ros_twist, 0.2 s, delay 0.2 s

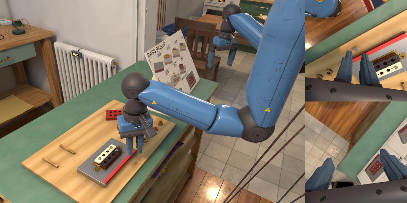R 553 -4 188, 0 0 -100, 0 100 0, 94. L 222 482 83, 0 0 -100, -3 100 0, 19. Base. Camera -285 613 598, 79 -28 -54, -30 -95 5

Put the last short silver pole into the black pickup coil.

right_twist: {linear: {x: 0.000, y: 0.000, z: 0.000}, angular: {x: 0.00, y: 0.00, z: 0.00}}
right_gripper: {position: 0.094}
left_twist: {linear: {x: -0.004, y: -0.004, z: -0.019}, angular: {x: 0.00, y: 0.00, z: 0.70}}
left_gripper: {position: 0.019}
cmd_vel: {linear: {x: 0.000, y: 0.000}, angular: {z: 0.00}}
